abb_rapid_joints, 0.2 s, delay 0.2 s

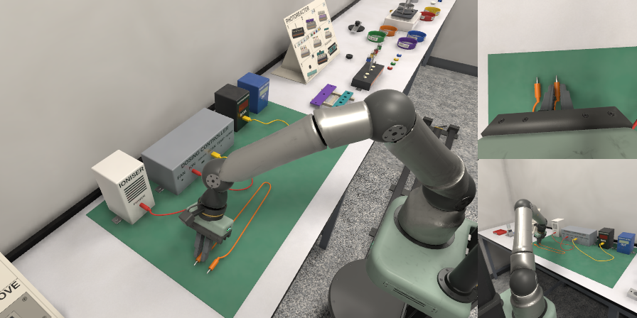R joints -48 40 -13 83 38 48 -77, 491 472 817, -2 41 -91, 100 4 0, 11. Torso joints 367. Base. Camera 177 762 1525, 42 -61 -68, -82 -57 0
MoveAbsJ [-48.4,40.2,-12.9,83.5,37.9,48.1,-76.6], vmax, fine, tool0;
g_MoveTo 10.6;
Set_torso [367.0];
Set_base [0.0,0.0,0.0];

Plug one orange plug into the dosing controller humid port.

MoveAbsJ [-48.2,35.1,-15.4,87.4,37.1,47.7,-71.4], vmax, fine, tool0;
g_MoveTo 0.0;
Set_base [0.0,-0.2,0.0];
